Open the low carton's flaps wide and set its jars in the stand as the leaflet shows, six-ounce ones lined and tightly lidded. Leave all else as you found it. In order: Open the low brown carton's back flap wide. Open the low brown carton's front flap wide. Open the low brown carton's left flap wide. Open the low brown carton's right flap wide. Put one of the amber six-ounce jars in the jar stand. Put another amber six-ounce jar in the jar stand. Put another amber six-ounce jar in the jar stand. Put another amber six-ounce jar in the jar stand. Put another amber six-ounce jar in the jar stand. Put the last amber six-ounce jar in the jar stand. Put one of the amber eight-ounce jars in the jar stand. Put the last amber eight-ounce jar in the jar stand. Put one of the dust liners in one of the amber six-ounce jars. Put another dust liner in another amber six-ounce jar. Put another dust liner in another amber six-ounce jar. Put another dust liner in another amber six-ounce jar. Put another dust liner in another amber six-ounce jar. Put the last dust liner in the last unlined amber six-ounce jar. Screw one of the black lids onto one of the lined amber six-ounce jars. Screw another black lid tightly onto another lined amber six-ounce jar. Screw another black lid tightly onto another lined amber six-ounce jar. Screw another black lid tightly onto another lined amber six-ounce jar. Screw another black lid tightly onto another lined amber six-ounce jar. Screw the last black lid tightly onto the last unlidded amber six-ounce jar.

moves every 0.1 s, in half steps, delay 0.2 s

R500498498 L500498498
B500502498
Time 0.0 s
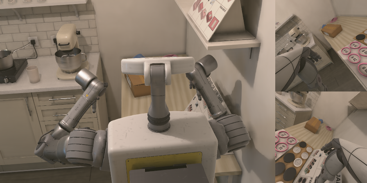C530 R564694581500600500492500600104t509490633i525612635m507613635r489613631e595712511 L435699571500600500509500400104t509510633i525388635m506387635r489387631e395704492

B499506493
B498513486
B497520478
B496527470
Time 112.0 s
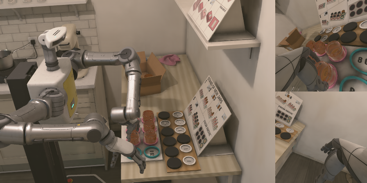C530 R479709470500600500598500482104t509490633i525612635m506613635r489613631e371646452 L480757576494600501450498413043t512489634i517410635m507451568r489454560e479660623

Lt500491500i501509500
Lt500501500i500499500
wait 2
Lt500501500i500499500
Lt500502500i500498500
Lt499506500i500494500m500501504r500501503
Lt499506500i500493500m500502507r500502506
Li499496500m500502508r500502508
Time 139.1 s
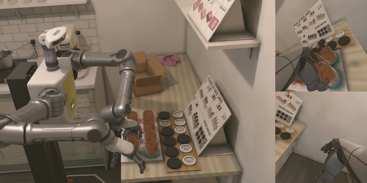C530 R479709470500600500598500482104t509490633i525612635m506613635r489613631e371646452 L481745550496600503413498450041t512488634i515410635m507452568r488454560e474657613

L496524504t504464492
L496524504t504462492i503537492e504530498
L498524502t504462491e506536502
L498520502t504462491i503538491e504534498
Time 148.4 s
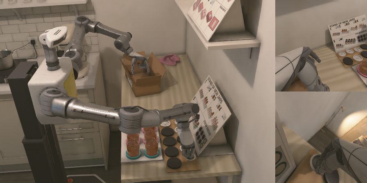C530 R551754535500600500511500401000t518543622i520557624m507547574r489544566e481678509 L493715689504594466401500488055t511498634i516400636m507453580r489456571e394648750

R408470552500498504500t501513494i500487492m500500499e496452494
R390494562498498504500t501514494i498486492r500500499e498438510
R386498564498498506500t501514494i498485491m500500499e501434522
R386498564t502515493i499484490r500500499e503452526
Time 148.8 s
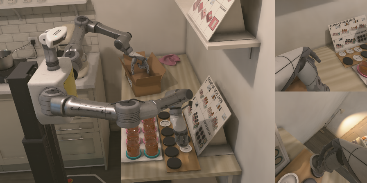C530 R540742541500600500513500401000t519544622i524556624m507547573r489545565e479670506 L493715689504594466401500488055t511498634i516400636m507453580r489456571e394648750

R386498564500498508500t502517493i501483489m500501499e505456536
R384500564t502518492i502482488m500501499r500501499e508468540
R386500564500498508500t503518491i504481487m500500499e510468554
R386500562t503519491i504480487m500500499r500501499e510476556
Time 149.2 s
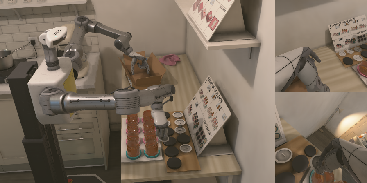C530 R514742556497600498515499401000t519544623i520557625m507548572r489545564e480656513 L493715689504594466401500488055t511498634i516400636m507453580r489456571e394648750

R388498564498498506500t503520490i504480486m500500499e512486560
R390502562498498506500t503521489i505479485m500500499r500500499e511482574
R398506558t503521489m500500499e511488574
R431522539500500504500t503522488i505478484m500500499r500500499e512510550
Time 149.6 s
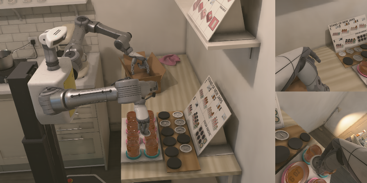C530 R491742569495600497517498401000t519544623i520557625m507548571r489546563e482651525 L493715689504594466401500488055t511498634i516400636m507453580r489456571e394648750

R467536517t503523488i505477484e511530528
R490530502t503523488i505477483m500500499r500500499
R496512498t503524487i505476482
Rt503525487i505475482m500501499
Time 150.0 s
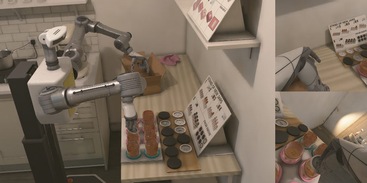C530 R479746576494600497517498401000t519544623i520557625m507548570r489546562e483652532 L493715689504594466401500488055t511498634i516400636m507453580r489456571e395648750

Rt503525486i505475481m500501499r500501499
Rt503525486
R496502498500498490500t503524486m500500499
R494506498497498478500t503524487
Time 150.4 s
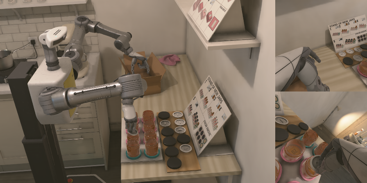C530 R479748576493600497517498401000t519544623i520557625m507549568r489546561e483654532 L493715689504594466401500488055t511498634i516400636m507453580r489456571e394648749

R490508498497498468500t503524487
R490510500495500466500t503524487
R490510500495500464500t503524487
R490510500495498464500t503524487
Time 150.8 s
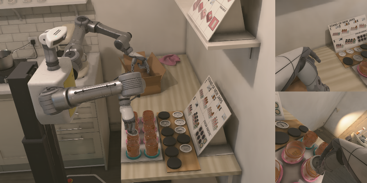C530 R479749576506600496517495402000t519544623i520557625m507549568r489547560e484653537 L493715689504594466401500488055t511498634i516400636m507453580r489456571e394648749

R490510498495498466500t503524487
R492510498497500472500t503524487e496500560
R498510498497500482500t503524487e494490552
R502510500500500492500t503524487e493492536
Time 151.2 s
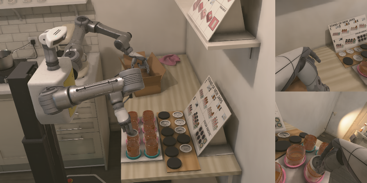C530 R478751576533594492516487402000t519544623i520557625m507549568r489547560e484655551 L493715689504594466401500488055t511498634i516400636m507453580r489456571e394648750

R500514498501500486500t503524487
R496518496503500478500t503524487
R494512498503500482500t503524487
R496510498t503524488
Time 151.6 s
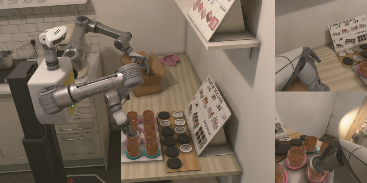C530 R479753576541591493514485402000t519544623i520557625m507549568r489547560e483654556 L493715689504594466401500488055t511498634i516400636m507453580r489456571e395648750

Rt503524487i505475482
Rt503524487
Rt502519491i503480487
Rt501507497i501493496
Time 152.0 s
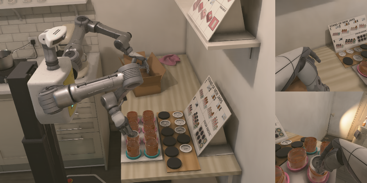C530 R479754576549587494513486402000t519545622i520557625m507549568r489547560e483655559 L493715689504594466401500488055t511498634i516400636m507453580r489456571e395648749

Rt500499500i500501500
hold
Rt500498500i500501500
Rt500497500i500501500
Rt499495501i500503500
Rt498490501i499506500m500499504r500499503
Rt497485501i498508499m500498507r500499506
Rt497483501m500498508r500499506
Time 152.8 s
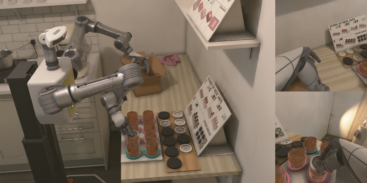C530 R479754576548587495513487402000t519545621i520561625m507549568r489547560e483655559 L493715689504594466401500488055t511498634i516400636m507453580r489456571e395648749

Rt497484502i499502499m500500507r500499506
Rt498486503m500500502r500498504
R500508500t498486503i500502501m500500502r500498504
R500488500t499495503m499500503
